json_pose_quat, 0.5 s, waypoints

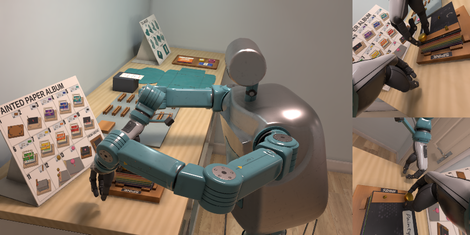R 544 96 87, 0 0 -100, 80 59 0, 16, tips 13 26 125, 17 69 126, 7 45 69. L 614 197 48, 0 0 -100, -36 93 -1, 10, tips 15 -34 125, 21 -59 125, 4 -59 125. Base. Camera 641 1315 717, -18 -92 -35, -98 16 9
{"right": {"position": [0.544, 0.096, 0.087], "rotation": [0.002, 0.451, 0.893, 0.001], "gripper": 0.016, "thumb": [0.013, 0.026, 0.125], "index": [0.017, 0.069, 0.126], "middle": [0.007, 0.045, 0.069]}, "left": {"position": [0.614, 0.197, 0.048], "rotation": [0.001, -0.183, 0.983, -0.002], "gripper": 0.010, "thumb": [0.015, -0.034, 0.125], "index": [0.021, -0.059, 0.125], "middle": [0.004, -0.059, 0.125]}, "base": [0.000, 0.000, 0.000]}

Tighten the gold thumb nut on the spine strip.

{"right": {"gripper": 0.000, "thumb": [0.006, 0.043, 0.124], "index": [0.026, 0.053, 0.124], "middle": [0.007, 0.045, 0.068]}, "left": {"thumb": [0.015, -0.034, 0.124], "middle": [0.004, -0.060, 0.125]}}
